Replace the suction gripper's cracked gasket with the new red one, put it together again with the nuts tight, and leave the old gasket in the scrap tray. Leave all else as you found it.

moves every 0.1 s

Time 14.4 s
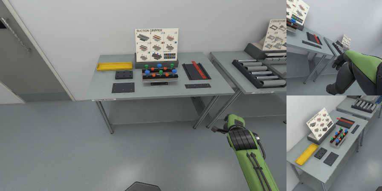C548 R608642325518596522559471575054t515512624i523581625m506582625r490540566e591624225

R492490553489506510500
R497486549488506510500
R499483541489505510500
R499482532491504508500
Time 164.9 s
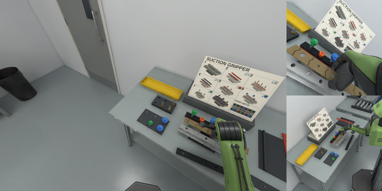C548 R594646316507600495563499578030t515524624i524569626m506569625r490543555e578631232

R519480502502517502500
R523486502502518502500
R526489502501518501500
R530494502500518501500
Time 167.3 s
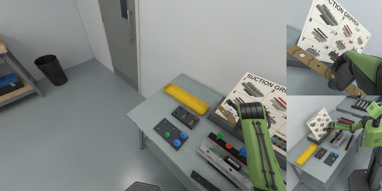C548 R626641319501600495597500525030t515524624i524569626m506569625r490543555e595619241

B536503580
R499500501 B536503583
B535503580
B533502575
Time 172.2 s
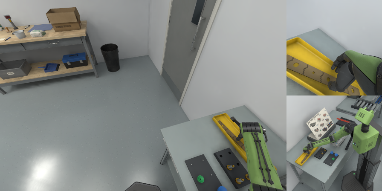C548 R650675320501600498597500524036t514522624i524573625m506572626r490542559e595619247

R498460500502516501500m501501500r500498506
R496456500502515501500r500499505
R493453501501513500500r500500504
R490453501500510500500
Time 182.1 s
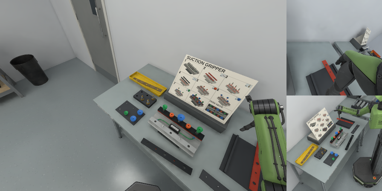C548 R642640314500600500599500483070t515488623i515602625m506543574r490540566e601613248

hold
hold
hold
hold
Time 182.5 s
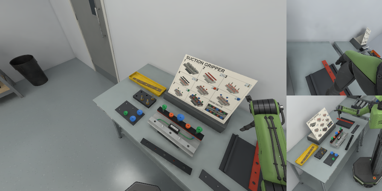C548 R642640314500600500599500484070t515488623i515602625m506543574r490540566e601613248

R500500500
hold
hold
hold
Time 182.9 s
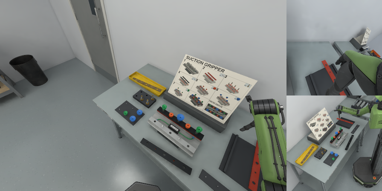C548 R642640314500600500599500484070t515488623i515602625m506543574r490540566e601613248

R505508495500505500500t500509501i500492500
R511518489499509500500t500513501i500488500
R517526483498513501500t500514501i500488499
R521530480497515501500i500488489
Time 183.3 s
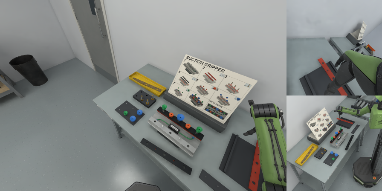C548 R647648309499600499595501470049t515502627i515589624m506543574r490540566e601613247

R521532478497516501500i501487483
R519532477498516500500t500501497i501490485
R517530476499517500500t500505493i500498492
R515529475498516500500t500511486i500498498
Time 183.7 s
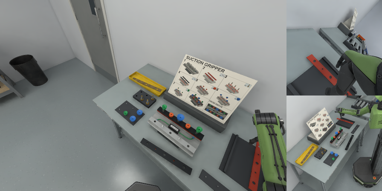C548 R655661300497600496586500448038t516507621i516578608m506543574r490540566e601613247

R513527474496514501500t500511484
R511525473494511503500t500508491i500499500
R509520476493508505500t500499503i501496499m500500499r500500499
R505514482493504506500t500497501i500499500m500500501r500500501
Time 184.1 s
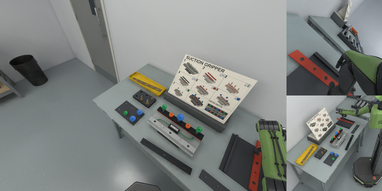C548 R659671289491599489577500436029t516515612i517574607m506544574r490540565e601611250

R502507489t499498500m500500501
Rt500503497i500498500m500500499r500500499
Rt501503495i500501500m500500499r500501500
R499499500500501500500t501503496m499500500
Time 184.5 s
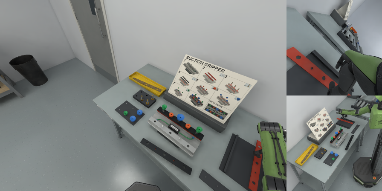C548 R659672287489598486577500436027t516517608i516574607m506543573r490540565e602611251

R500500500m500500501r500500501
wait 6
R500500499
hold
hold
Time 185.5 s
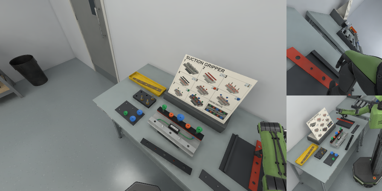C548 R659672287489598486577500436026t516518606i516575607m506544574r490540566e602611251

hold
R498494510503497498500
R496487519505493496500
R493481526507489496500
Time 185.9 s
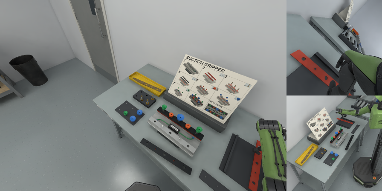C548 R658669292493599490581500441026t516518606i516575607m506544574r490540566e601611250

R491478528506487497500
R490476529505485499500
R489476528503484500500
R487475526502484500500
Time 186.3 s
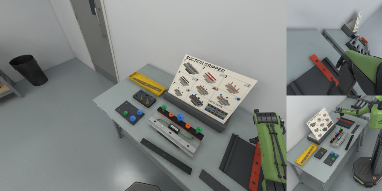C548 R654659304496600495591502459026t516518606i516575607m506544574r490540566e601612248

R485475524502484500500
R482474523502484499500
R480474523503484499500
R480475521503485499500
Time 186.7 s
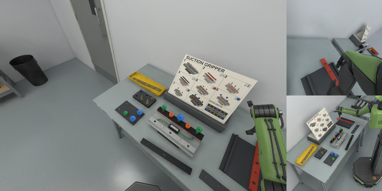C548 R647648313498600498598501481026t516518606i516575607m506544574r490540566e601613249

R481477519502486499500
R484480515502488499500
R488484512502490499500
R493491507
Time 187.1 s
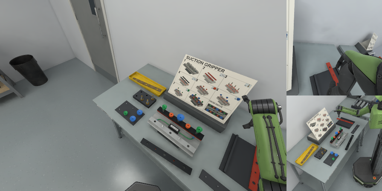C548 R642641319500600500600500497026t516518606i516575607m506544574r490540566e600613249

R497497503500498500500
hold
hold
hold
hold
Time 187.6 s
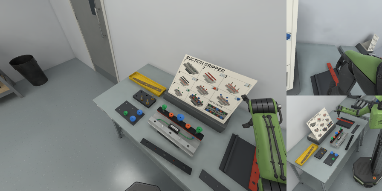C548 R641641319500600500600500498026t516518606i516575607m506544574r490540566e600613250

B503500497
B510500490
B516500483
B514500485
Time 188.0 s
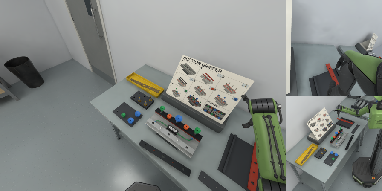C548 R641640319500600500600500498026t516518606i516575607m506544574r490540566e599613250

hold
hold
hold
hold
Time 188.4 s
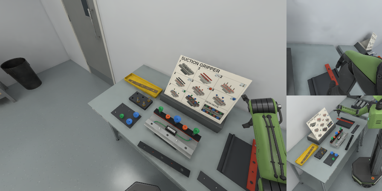C548 R641640319500600500600500498026t516518606i516575607m506544574r490540566e600613251

hold
hold
hold
hold
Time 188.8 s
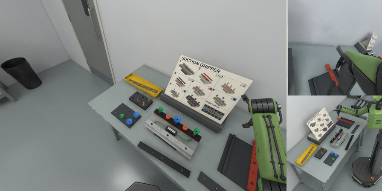C548 R641641319500600500600500498026t516518606i516575607m506544574r490540566e600613249

hold
hold
R503509492500505500500
R507518482500510499500
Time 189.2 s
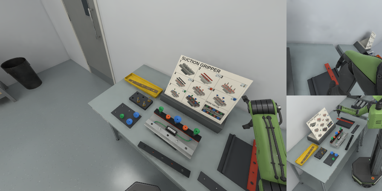C548 R642643317500600500600500493026t516518606i516575607m506544574r490540566e600613249

R509525475502513498500
R510526474504515497500
R510528472505516497500
R510530471504516496500
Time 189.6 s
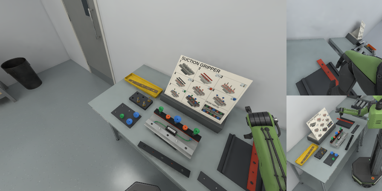C548 R646654306505600505596497472026t516518606i516575607m506544574r490540566e600615240

R511532469503514496500
R514531467502512496500
R515526471505511495500
R514521477508511494500
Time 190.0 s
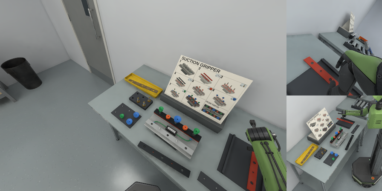C548 R652666294512599509589493456026t516518606i516575607m506544574r490540566e601616231

R511516484511510494500
R508512488513509494500
R506509491514508495500
R505507492513508496500
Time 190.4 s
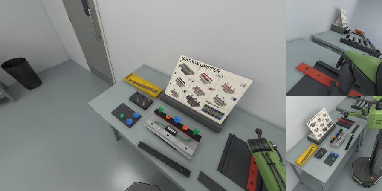C548 R656671290522594525582496443026t516518606i516575607m506544574r490540566e601616223

R503506493511507497500
R502505495509505498500
hold
R500500500502501499500
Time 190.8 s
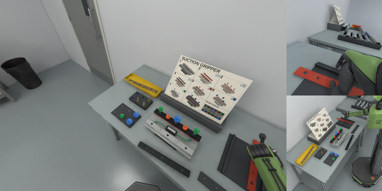C548 R657672289526591533579500438026t516518606i516575607m506544574r490540566e602615219

R500499500
R500500500500500500500
hold
R498503502497497502500
R497507504493495503500
